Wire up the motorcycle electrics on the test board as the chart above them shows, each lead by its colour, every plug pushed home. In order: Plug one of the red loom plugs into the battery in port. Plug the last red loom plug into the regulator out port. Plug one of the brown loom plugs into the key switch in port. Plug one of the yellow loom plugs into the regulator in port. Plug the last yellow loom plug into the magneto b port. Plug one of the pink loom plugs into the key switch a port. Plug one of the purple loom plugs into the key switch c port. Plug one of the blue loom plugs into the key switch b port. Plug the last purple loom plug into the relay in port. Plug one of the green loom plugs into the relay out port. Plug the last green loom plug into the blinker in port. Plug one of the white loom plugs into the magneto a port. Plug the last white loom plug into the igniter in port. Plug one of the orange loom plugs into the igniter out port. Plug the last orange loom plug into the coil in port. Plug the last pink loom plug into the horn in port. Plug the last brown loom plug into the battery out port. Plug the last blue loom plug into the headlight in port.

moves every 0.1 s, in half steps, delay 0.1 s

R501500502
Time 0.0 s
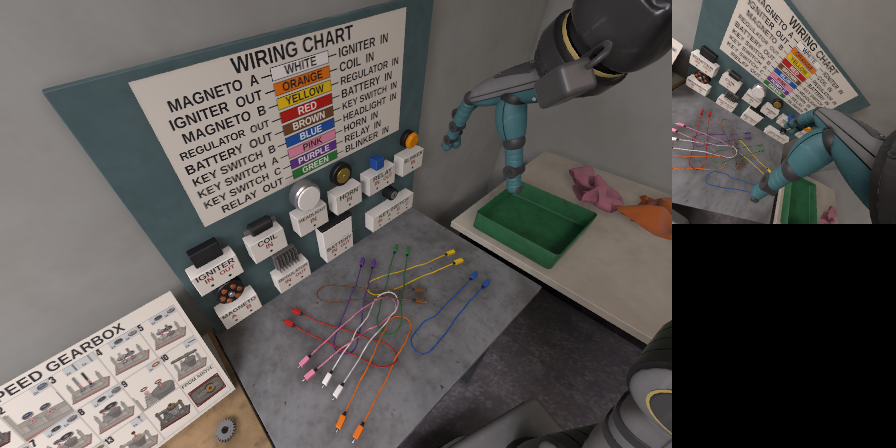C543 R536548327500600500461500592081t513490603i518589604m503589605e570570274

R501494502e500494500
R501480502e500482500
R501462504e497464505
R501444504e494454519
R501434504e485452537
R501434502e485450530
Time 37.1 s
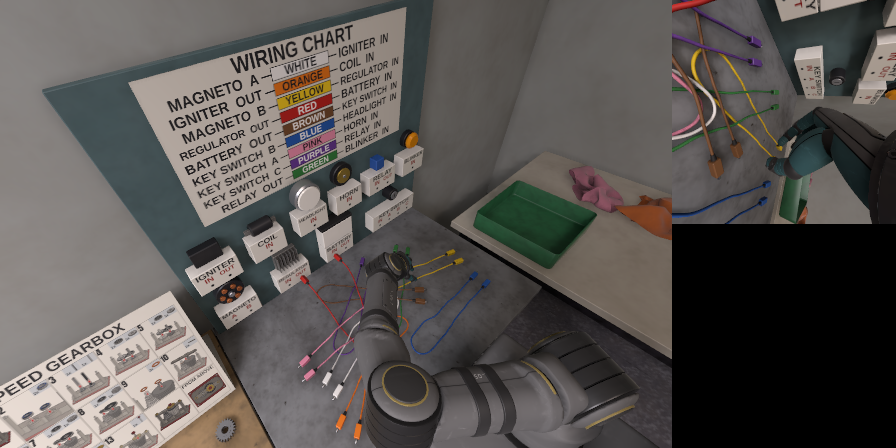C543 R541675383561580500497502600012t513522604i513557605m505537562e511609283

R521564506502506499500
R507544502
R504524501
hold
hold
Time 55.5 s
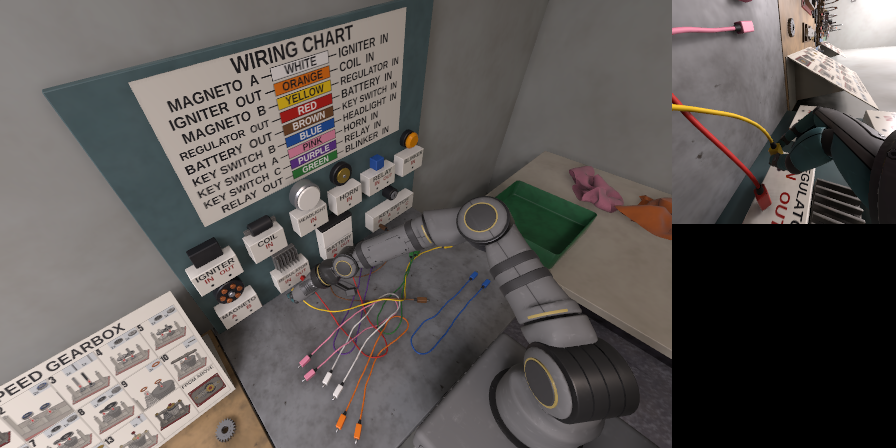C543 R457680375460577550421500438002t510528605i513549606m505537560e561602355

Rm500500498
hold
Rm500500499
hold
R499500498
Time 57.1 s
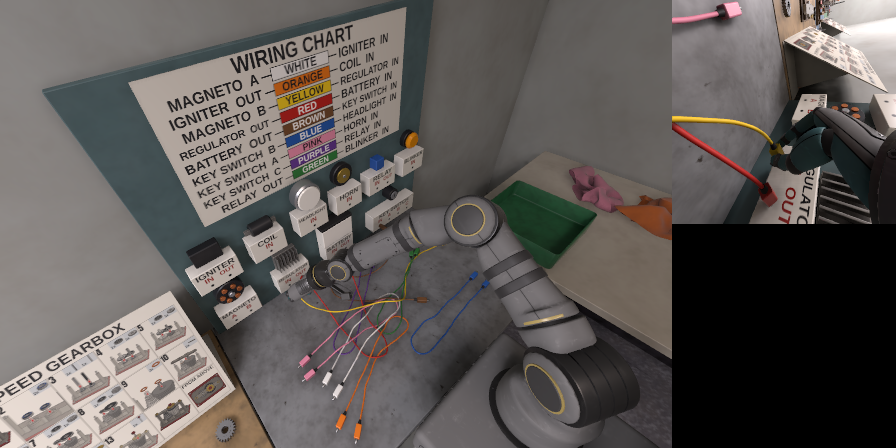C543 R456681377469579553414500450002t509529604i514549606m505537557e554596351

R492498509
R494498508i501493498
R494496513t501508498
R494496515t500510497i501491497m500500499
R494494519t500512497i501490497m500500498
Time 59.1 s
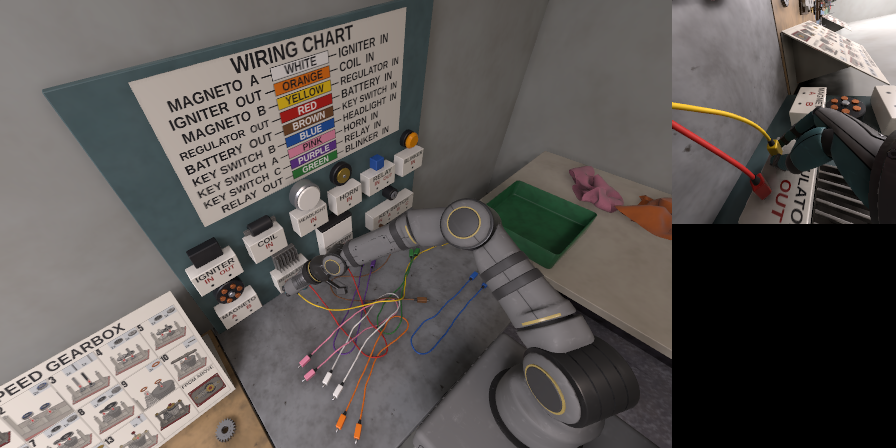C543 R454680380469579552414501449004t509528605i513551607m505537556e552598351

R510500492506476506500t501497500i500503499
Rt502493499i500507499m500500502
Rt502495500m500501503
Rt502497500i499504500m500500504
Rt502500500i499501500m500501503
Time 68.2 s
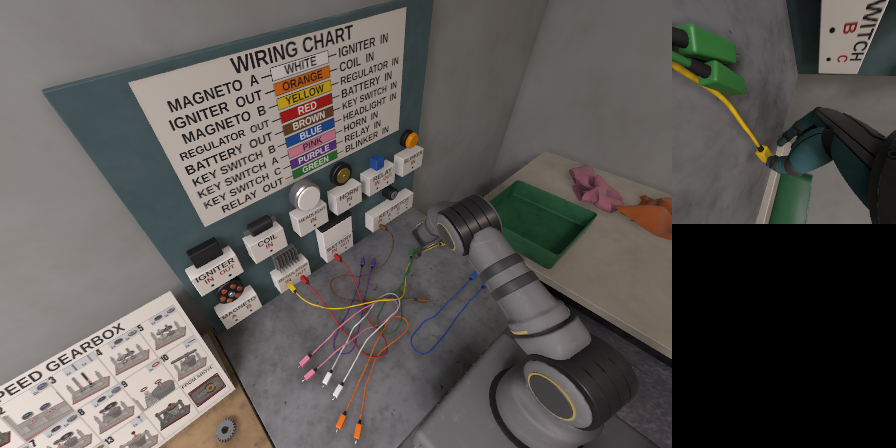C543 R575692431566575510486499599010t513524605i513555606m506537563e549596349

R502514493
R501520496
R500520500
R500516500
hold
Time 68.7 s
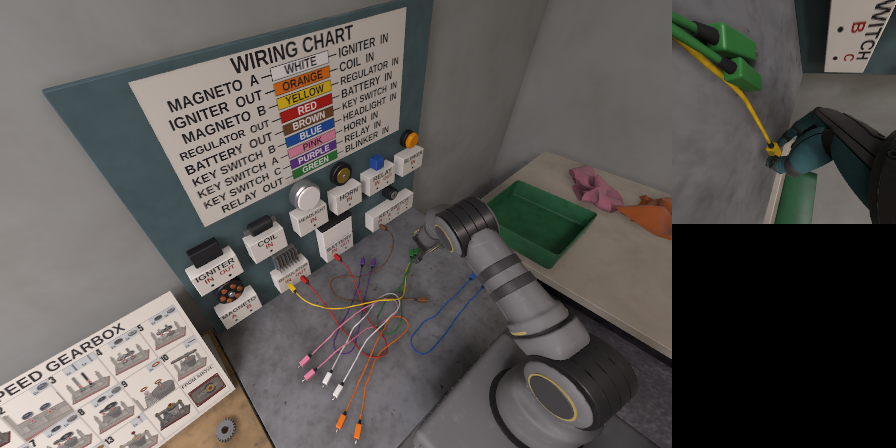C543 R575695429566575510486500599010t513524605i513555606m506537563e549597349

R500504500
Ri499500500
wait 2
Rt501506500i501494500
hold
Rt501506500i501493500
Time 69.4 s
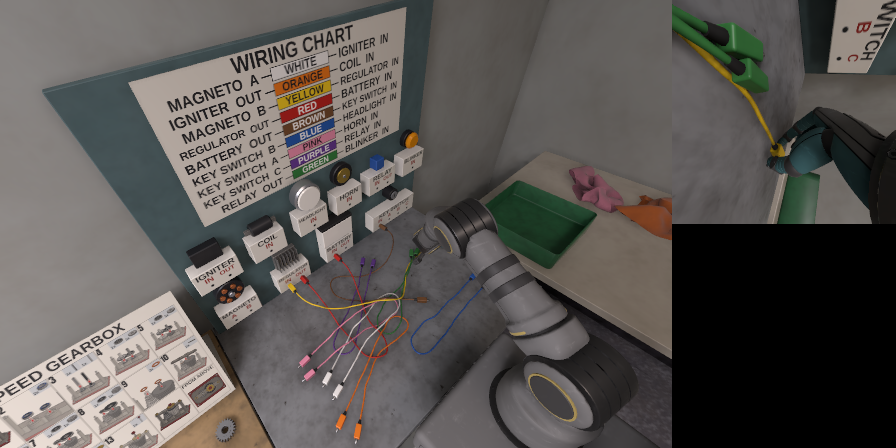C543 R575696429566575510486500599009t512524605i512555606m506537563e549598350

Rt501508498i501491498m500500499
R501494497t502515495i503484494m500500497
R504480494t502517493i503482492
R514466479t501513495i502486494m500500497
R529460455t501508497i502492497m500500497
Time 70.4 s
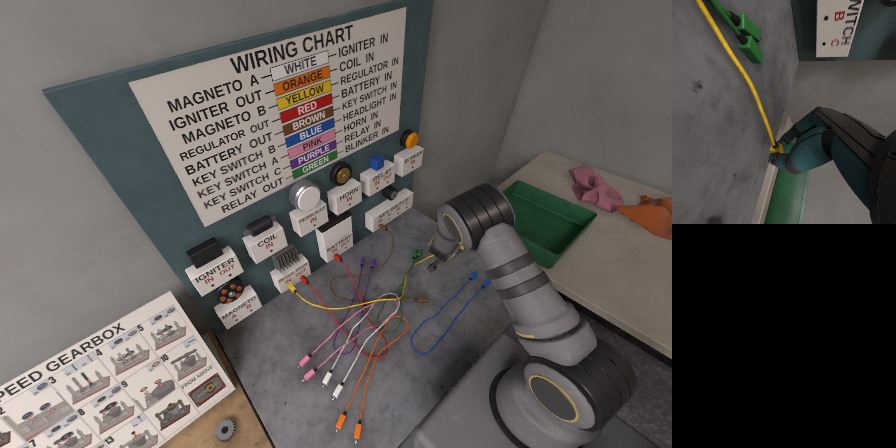C543 R583688414566575510486499599002t513529604i513550606m506537557e550584343

R509462341t502518493i503482492m500500498
R476450358t502519492i502480491m500500498e510424421
R437438386499502498500e503428408
R400432428499498498500m500501498e503438406
R374430470502490499500t504519493e502452417
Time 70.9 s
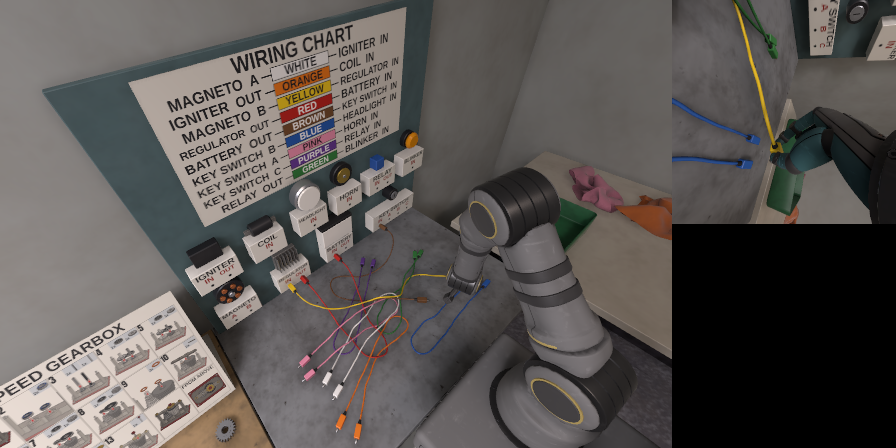C543 R583680385565575510486499599000t512530604i516549606m506537554e553569329

R361430500504478501500
R354430519507464502500t505518493
R352432524509454503500t505515494i500484493
R353432526510446505500t505512496i499487495
R353434527513438508500t505506498i499492497
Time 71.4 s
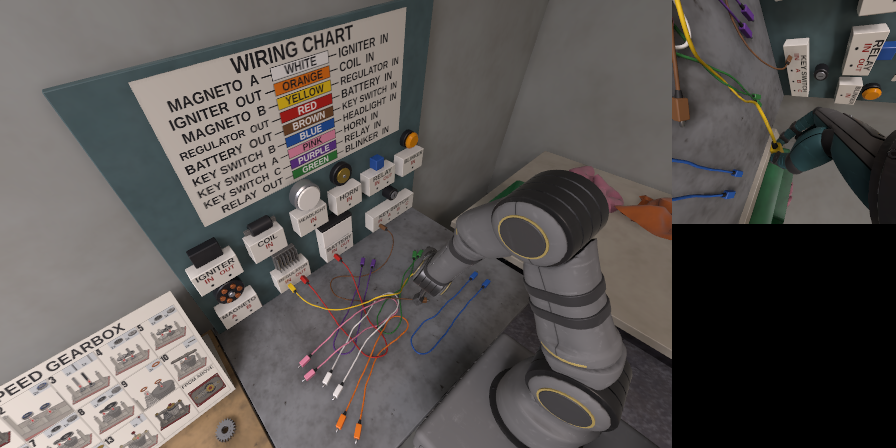C543 R556666383562575524470495595001t512530604i515549605m506538552e554561315

R355434527514434510500t503509497i501491497
R354440519513430513500t501511496i502489496
R355450506511426513500t500514495i502486495
R360468490511426515500t500517494i503482493
R367486473509428516500t501520492i504480491
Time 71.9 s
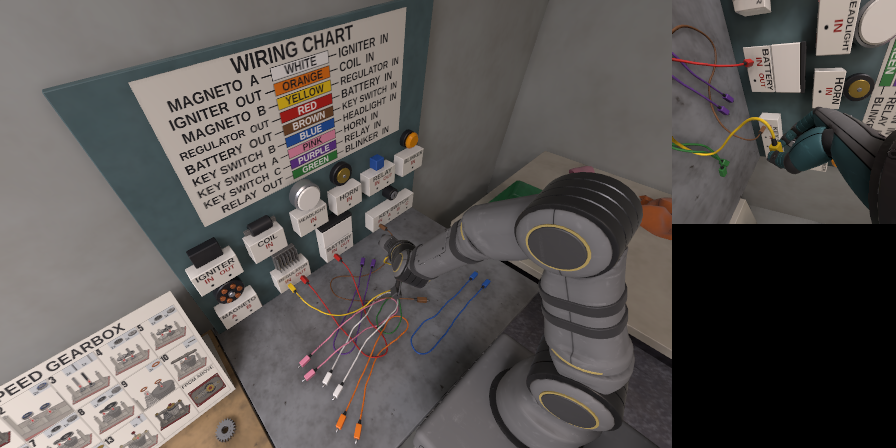C543 R525653389539575554432484572002t515529604i513550605m506538552e557558310

R374504455508428516500t501521491i504479490
R381520440506428517500t501520492i504479491
R386532430502426518500i504480491
R388542421501426521500
R386546418498424520500t500519493i503481492
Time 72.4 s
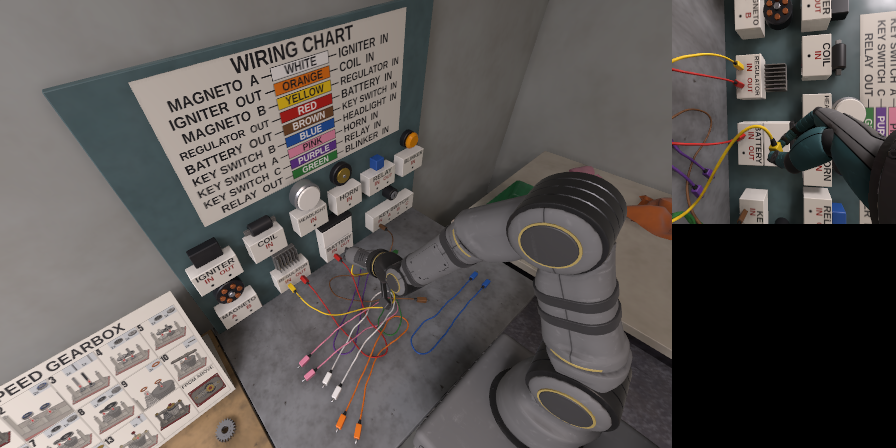C543 R499653381501572569408473530001t515529604i513549605m506538552e555560313

R383548414496424520500t500518493i503482492
R381548413494424519500t500517493
R379550414492426520500t504516494i496483492
R377550414491430518500t506513495i492489495
R375552415490434516500
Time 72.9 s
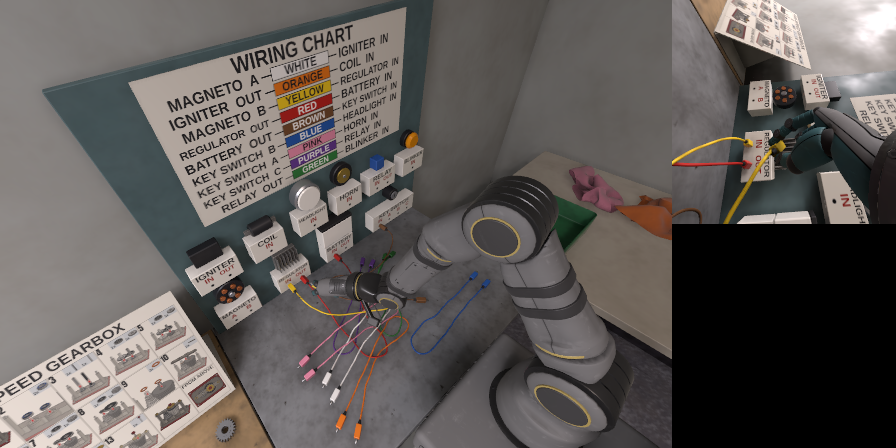C543 R473662365459571557410461483000t507535602i524543604m506538552e546568324

R371552423492440513500
R368556438491446511500t509508498i497487494
R374558464492456509500t510509498i499487495
R389556497494470506500t510509498i500489495
R413548523495482504500t510510498i502490497
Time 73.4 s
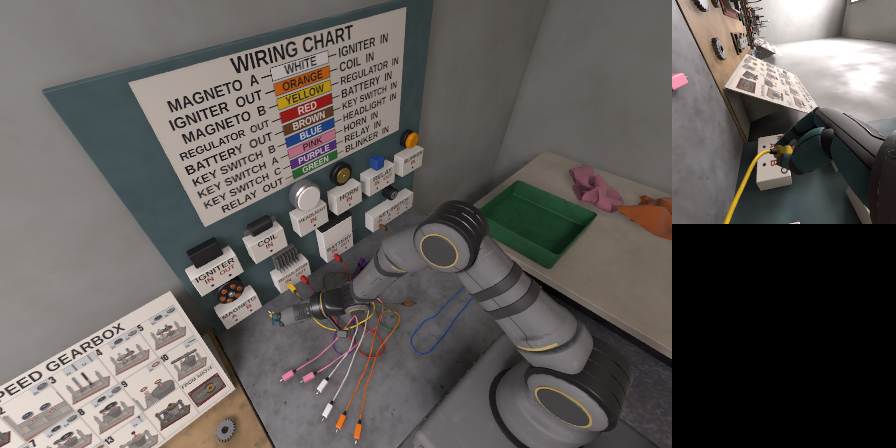C543 R446672350434568532427452451000t503532602i514547605m506538552e534586333

R437538538t509508498i501493497
R461526534t508507498i500495498
R480516523t507506499i500497499m500500501
R493506511t506507499m500499502
Rt505510497i501495498
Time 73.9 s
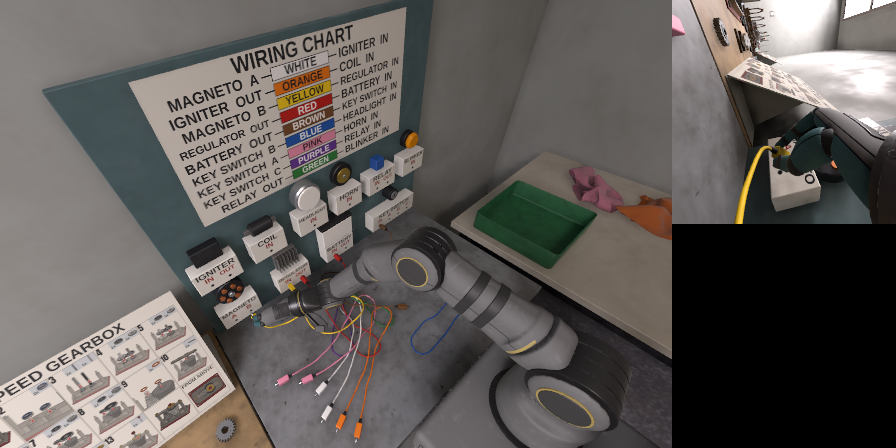C543 R433680355431568525432450446002t506528604i514548605m506538552e528601336

Rt504507499i501496499
Rt503505499i500496499m500500501
Rt503506499i500495499m500500502
Ri500494498
hold
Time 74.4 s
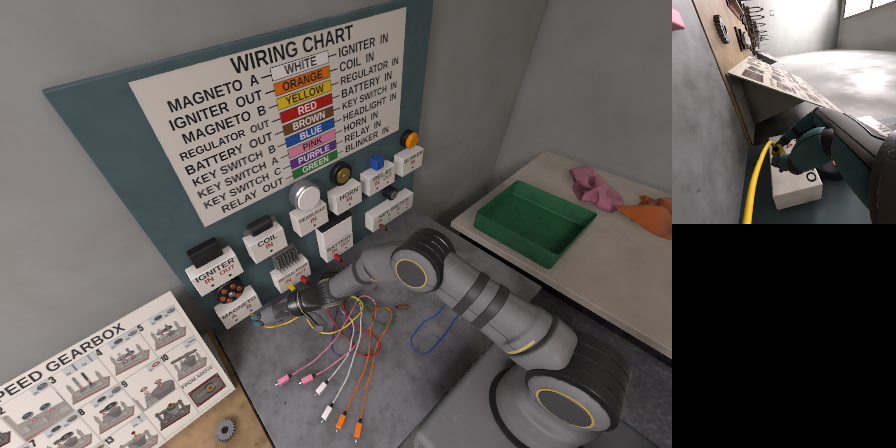C543 R432680355431568525432450447002t508529604i514549606m506537555e528601336

R501498502t503505499i501495499
Ri501496499
Rm500500501
hold
R503498501
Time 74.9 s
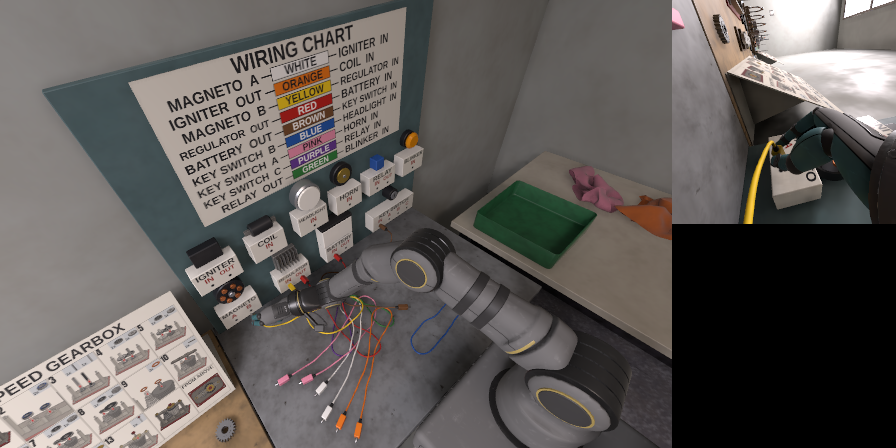C543 R432680355431568525432450447002t509528605i514549606m506537556e528601336

hold
hold
hold
hold
hold
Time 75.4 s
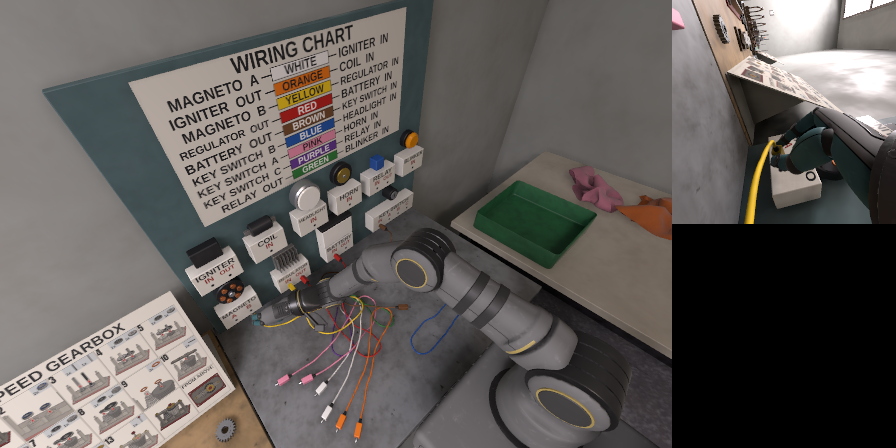C543 R433680355431568525432450447002t509528605i514549606m506537557e528601336

hold
hold
hold
hold
hold
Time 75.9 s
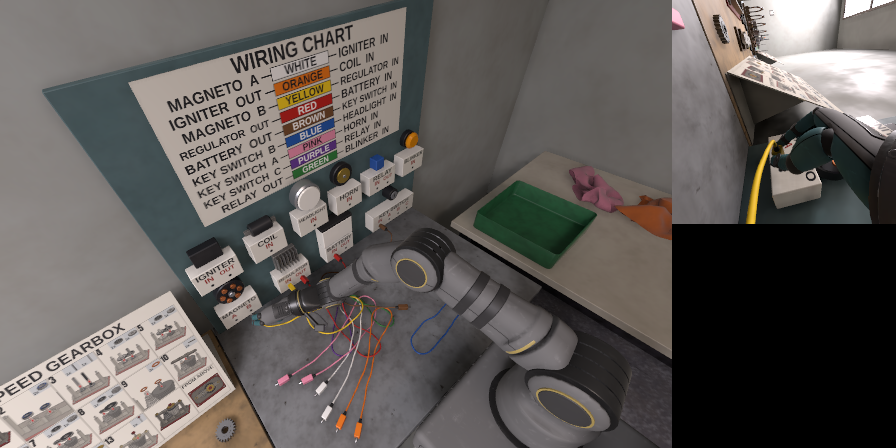C543 R433680355431568525432450447002t509528605i514549606m506537557e528601336

hold
hold
hold
hold
hold
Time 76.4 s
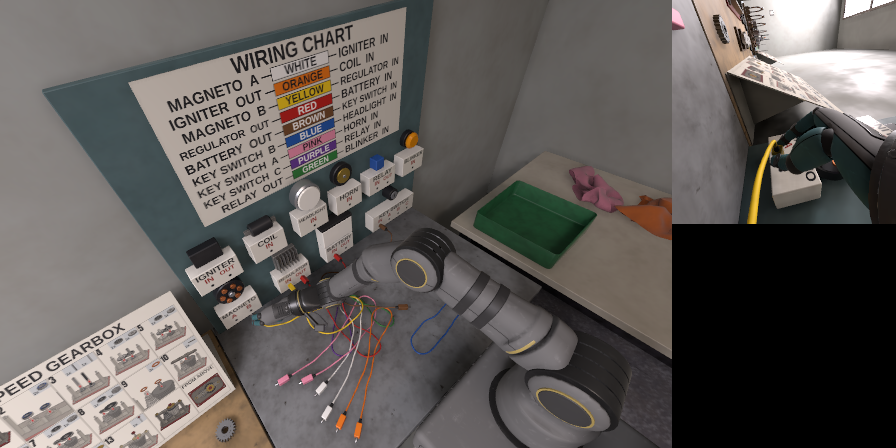C543 R433680355431568525432450447002t509528605i514549606m506537557e528601336

hold
hold
hold
hold
hold
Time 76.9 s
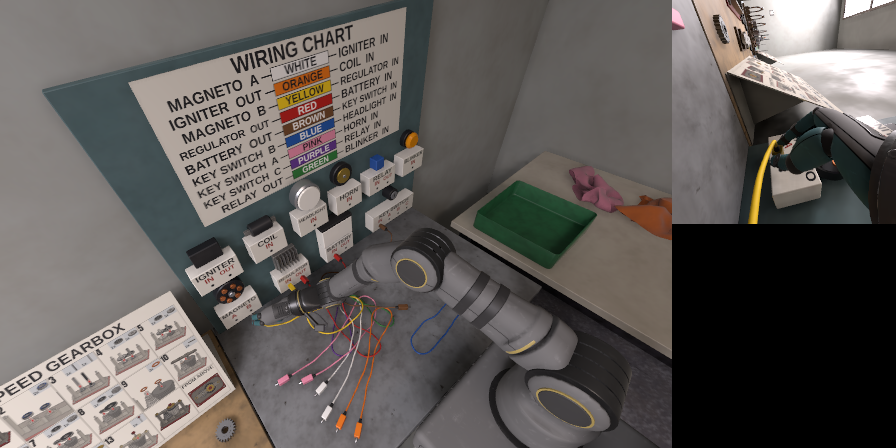C543 R433680355431568525432450447002t509528605i514549606m506537557e528601336

hold
hold
hold
hold
R500500506497514499500
R499502509494528496500
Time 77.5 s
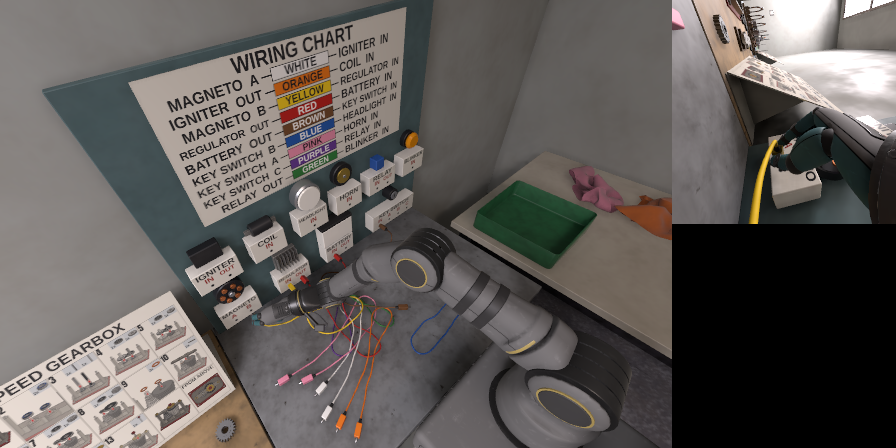C543 R433680355431568525432450447002t509528605i514549606m506537557e528601336

R494500508492538494500
R491498505491540492500
R489498506494530494500
R492498507
R492498507
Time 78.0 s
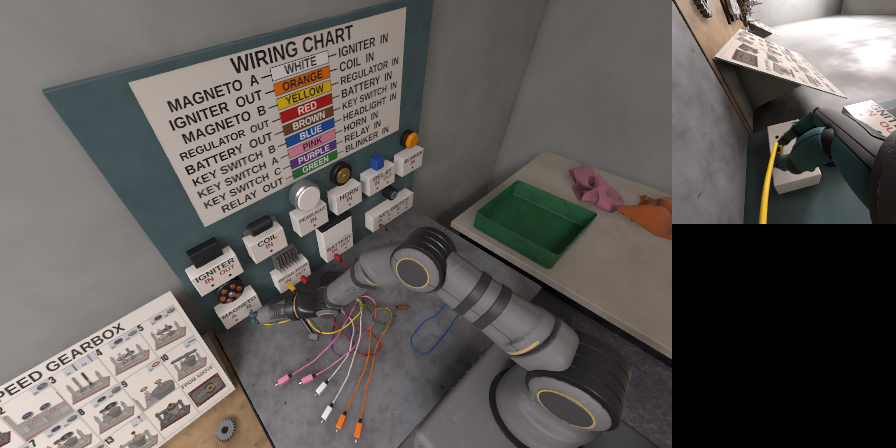C543 R432680357440571536421450465002t509528605i514549606m506537557e527599334

R494498508
R492500509
R494500513
R492500515
R493500517
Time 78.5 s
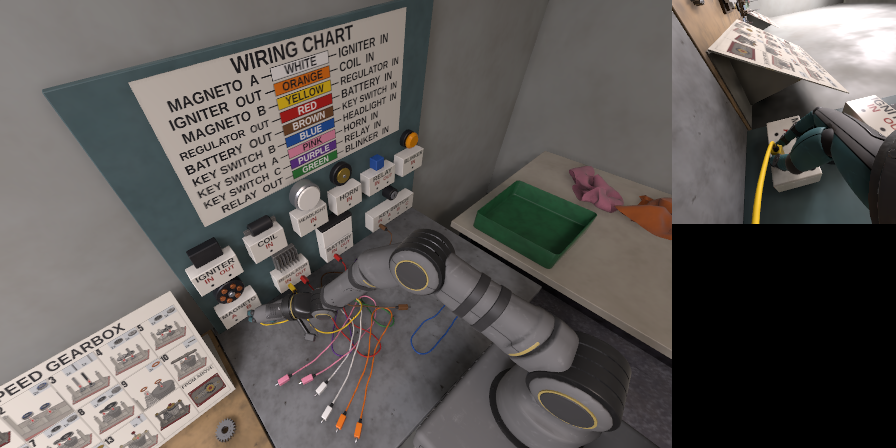C543 R430680358441572537419451467003t510528605i514549606m506537557e527599333

R492502515
R492500513
R493500511
hold
Rt501507498i500495498
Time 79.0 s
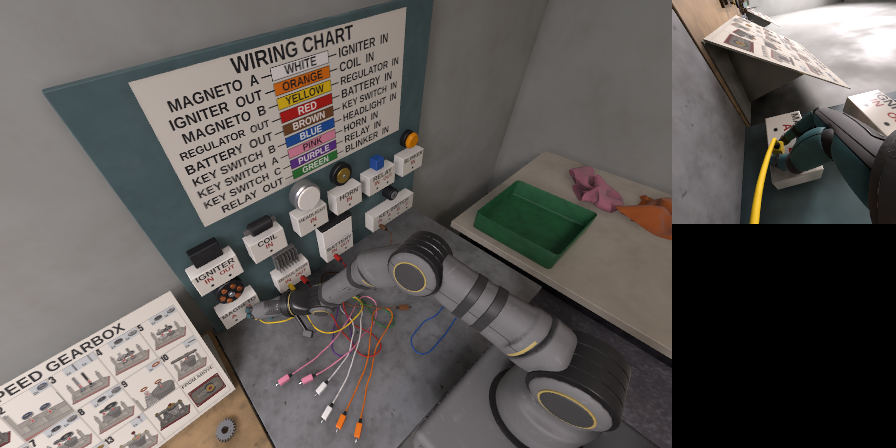C543 R429680361441572537419451467002t510528605i514549606m506537557e527601334

hold
Rt500508498i500494498m500500499
Rt500511496i501491497
Rt500514495i502489496m500500498
Rt500515495i502488496m500500498
Rt500515495m500500498
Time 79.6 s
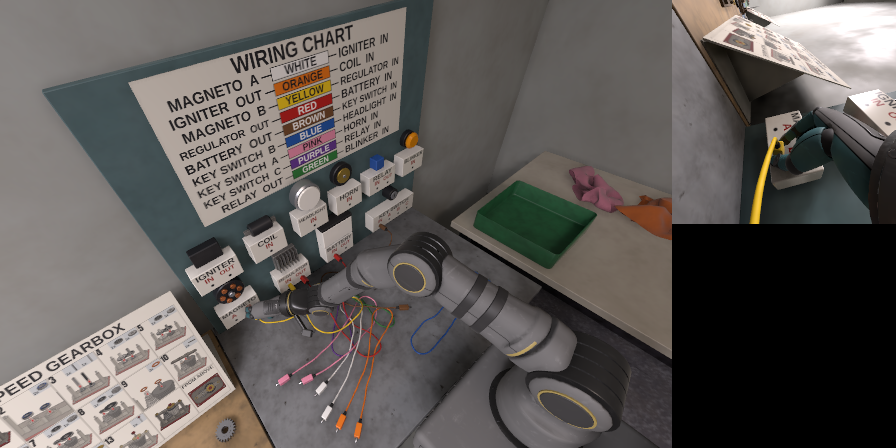C543 R428681361441572537419451467002t509529604i514549605m506537556e526602334

R503498501t500507498i500494498m500500499
R506498494t501500500i499500500m500500501
R510496491503486503500t501499500i500501500
R516494491509460508500t501498500i500502500
R519494494511450509500t501498500
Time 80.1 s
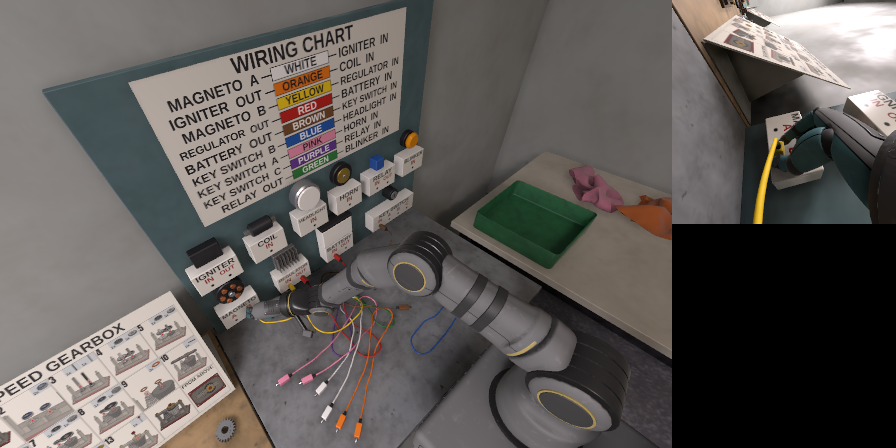C543 R429680361441572537420451466004t508528604i514550606m506537555e527601334

R516496497508460506500t501498500i500503500
R509500497t502495500i499506500m500500503
Rt503496500m500500505
Rt503497500m499500505
Rm499499503
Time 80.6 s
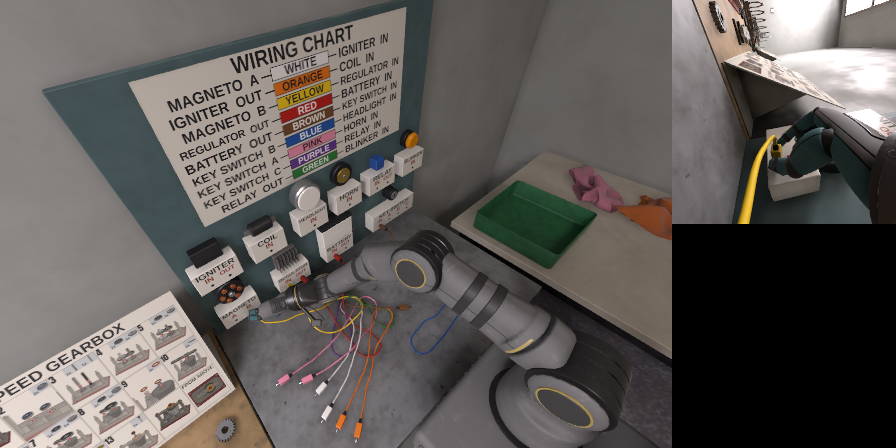C543 R431680359431568526432450447011t510523604i513555606m506537558e528604337

Rt502500500m499500503
Rt501504500i499496500m500500502
Rt501505500i500494500
Ri500494500
Rt500504500i501494500
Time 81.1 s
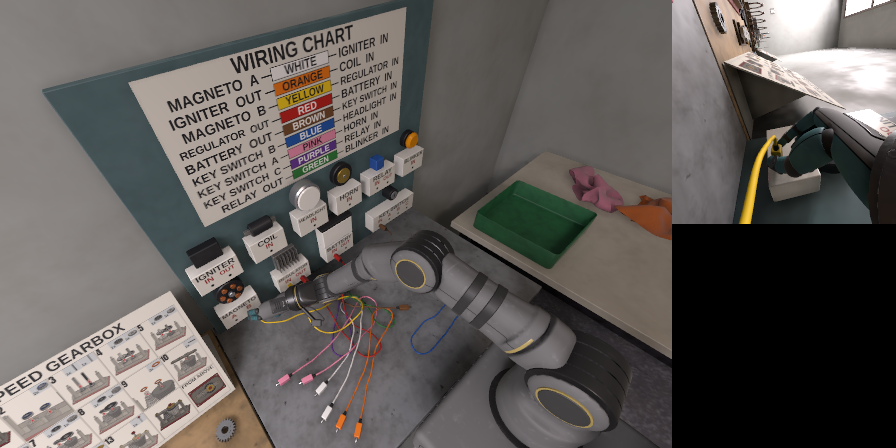C543 R431680359431568526432450447008t513525604i513553606m505537562e528604337

Rt501503499i501495498
Rt501512496i502488495m500500498
Rt502519492i503482491m500500497
Rt502519492
Rt502520492i503482492m500500497
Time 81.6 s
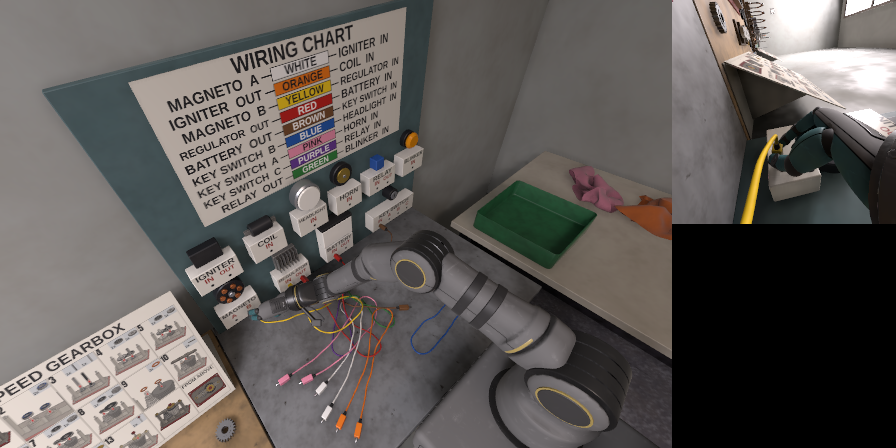C543 R431680359431568526432450447002t513528604i514548604m505537560e528604337

Rt503521492i503481491m500500497
R502498499t503523490i503478489
R497500503m500500497
R492500509t504525489i505477488
R489502512m500500498
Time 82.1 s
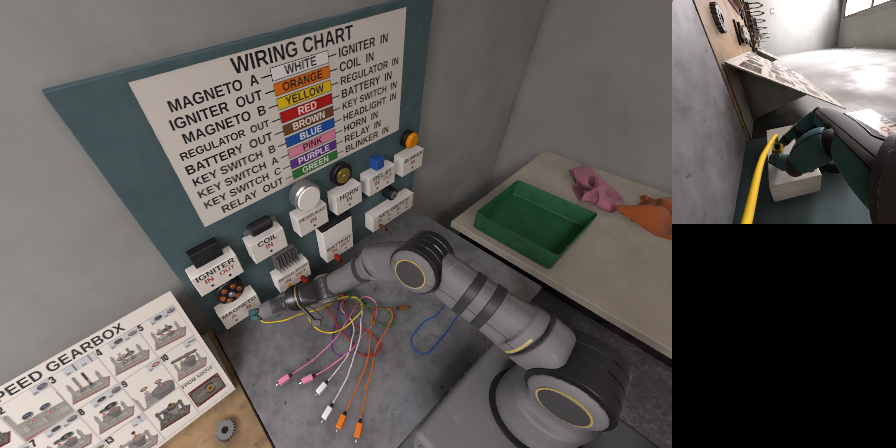C543 R430680359431568525432450447002t513528604i514548604m505537556e528604337

R487502517t504526488i505476487m500500498
R487502517t503527488m500500498
R487500519
Rt501527488m500501498
hold
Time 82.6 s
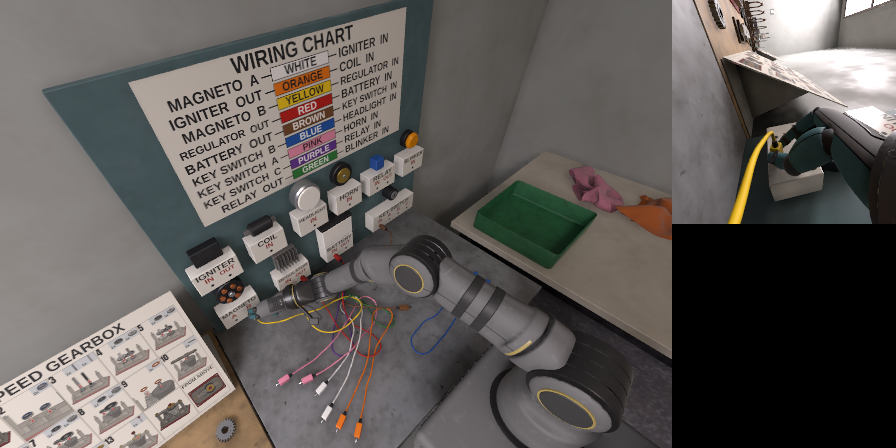C543 R429680360431568525432450446002t515528604i514547604m505537554e528606337

hold
R496502512
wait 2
R499500504t499514495i502487495
R503498497t500499500i500499500
R512492492i500501500
R522484489t500499500i500501500
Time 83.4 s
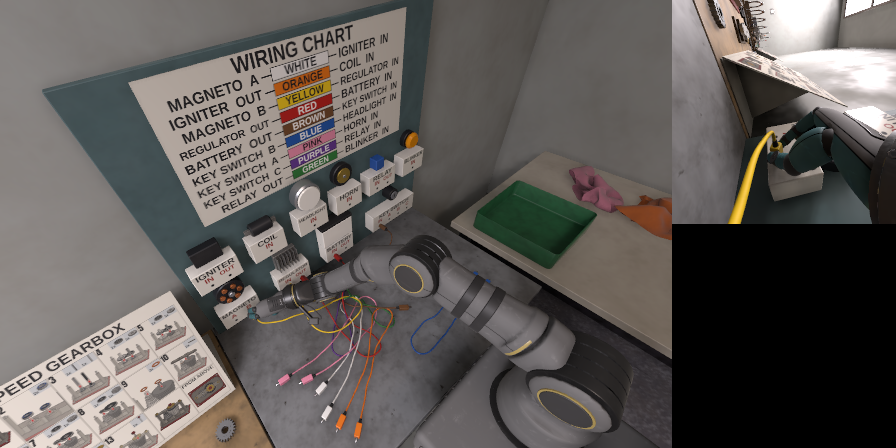C543 R429680360431568525432450446003t515527604i513548605m505538552e528606337

R540472487500504500500t500499500i500502500
R557462487499508498500t500498500i500502500
R582458498497522491500t500496500i500503500
R601460511495536485500t499496500i500504500m500499504
R616464527493550479500i499504500m500500504
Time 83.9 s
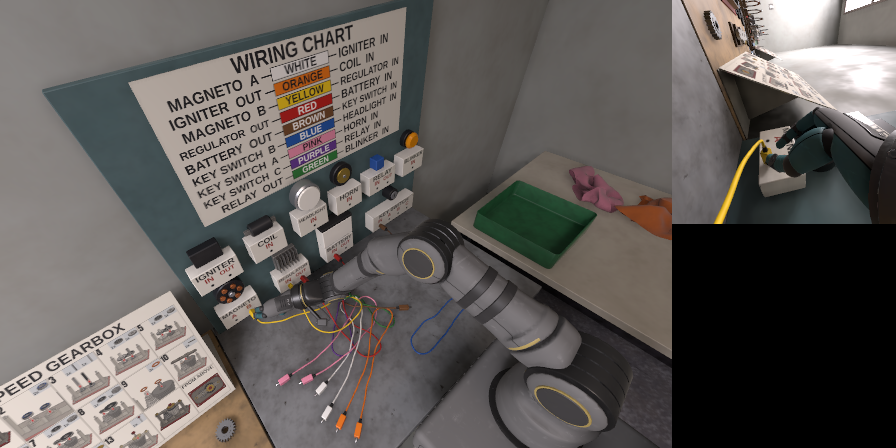C543 R437675358433568528429451450008t515524604i513551605m505538552e532595337

R620470538492560475500t498499500i499503500m500499506
R616478546489564472500i499502500m500500503
R609484550487568473500m500500502
R602488553483568474500i500501500m500500502
R597488557482568477500
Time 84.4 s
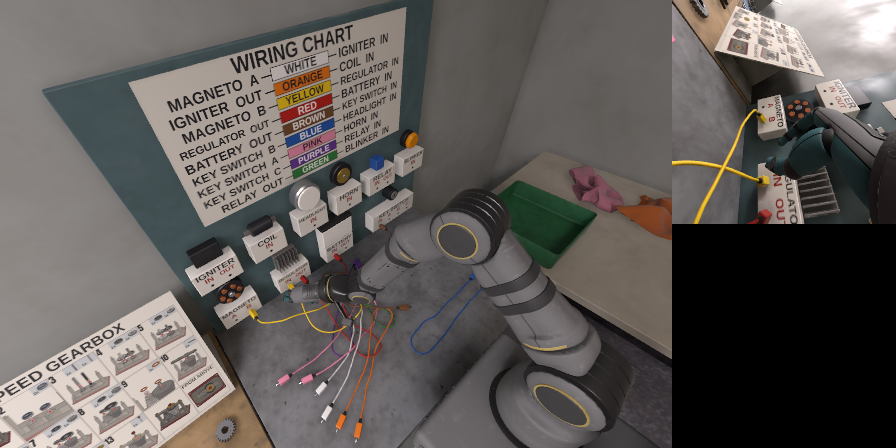C543 R460670365459579545409461485012t513522604i512556605m505537558e541576329

R592490556478568478500
R591490558477568480500m500500502
R591494558475568483500
R592494560474568485500m500500502
R595498563473568488500
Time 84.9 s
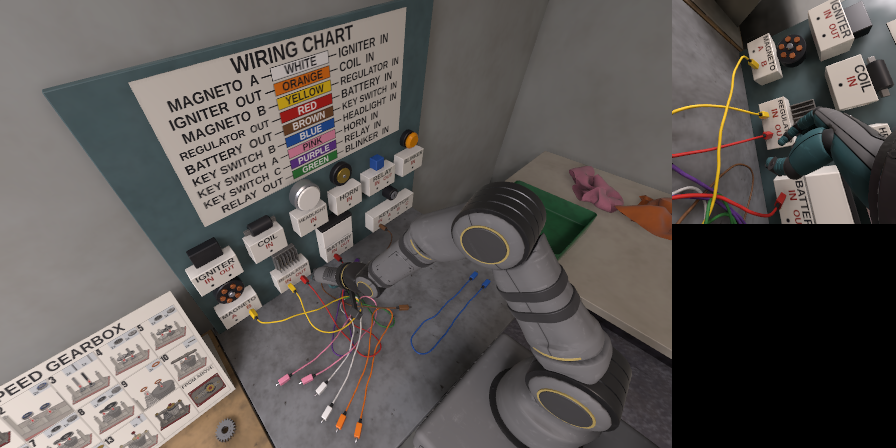C543 R480668376492590544408476533013t513522604i513557605m506537560e544568321

R598500567473568490500m500500501
R604506573472568492500
R609514580473566496500
R607528582474560498500
R598544581479552501500
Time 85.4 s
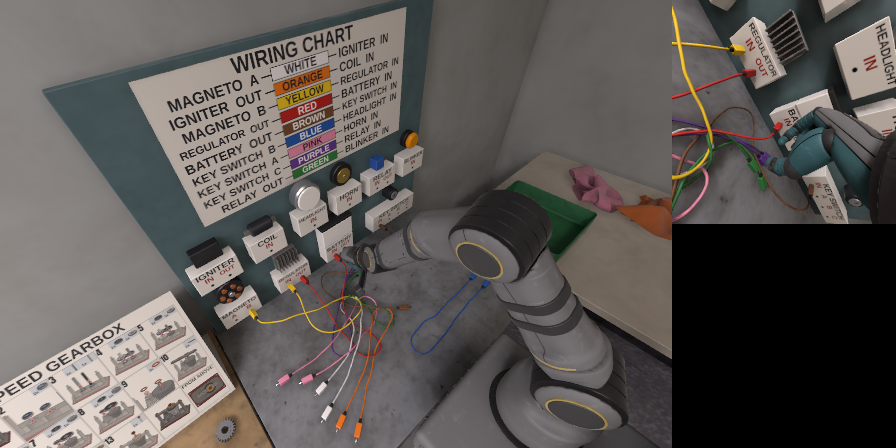C543 R501669389515596524433492574012t513522604i513557605m506537562e541567316

R573560567485534501500
R544570549
R518566530
R506554517500502500500
R499534509
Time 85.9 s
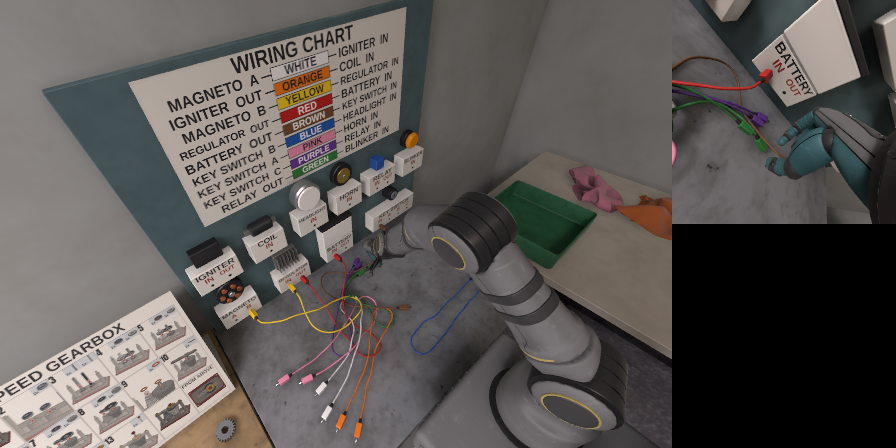C543 R515681401518598510452500587012t513522604i513557605m506537562e538575326

hold
hold
hold
hold
R504516501
R508532504t500508499i501493499
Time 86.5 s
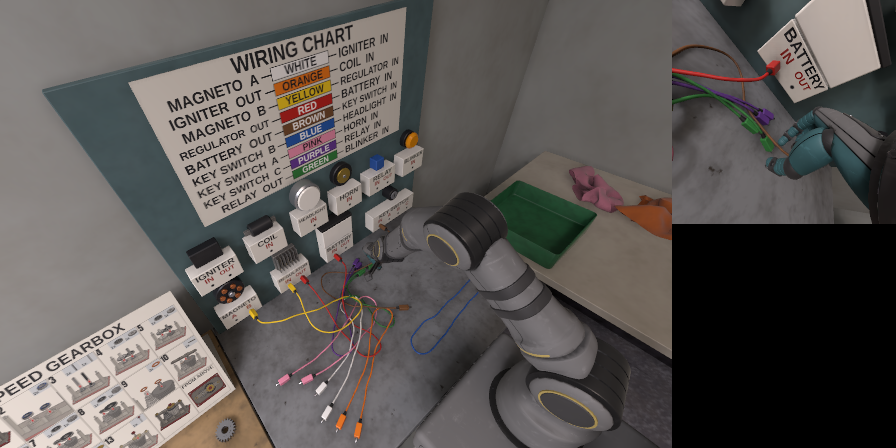C543 R515685402518598510452500588012t513522604i513557605m506537562e538578329

R504538507t499501500i500499500
R499530511t500506499i501494499
R490516520t501514496i502487496m500500498
R485508530t500501500i500499500m500500501
R483504533t500495501i499505501
